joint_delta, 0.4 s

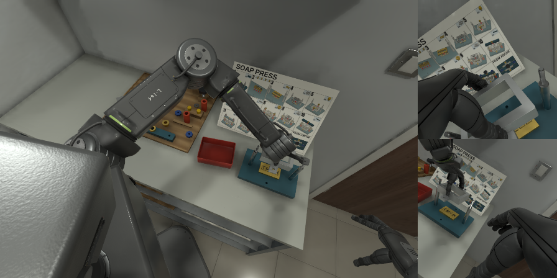R joints 62 54 -48 98 95 -68 -4, 543 -189 250, -10 26 -96, 72 68 12, 81, tips 13 -10 103, 18 89 104, 3 90 105, -11 90 102, -24 88 86. L joints 108 23 -124 99 63 -70 127, 585 108 158, 11 -14 -98, -78 -63 0, 68, tips 11 0 105, 20 -81 106, 6 -81 106, -9 -36 47, -18 -35 43. Torso joints 789. Base. Camera 187 -57 753, 29 47 -83, 88 -47 4

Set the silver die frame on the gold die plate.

R500500500500501500500500t500500500 L407463486444431521550485t503467497i499518501m500517499r500500500l500500500 B500500500
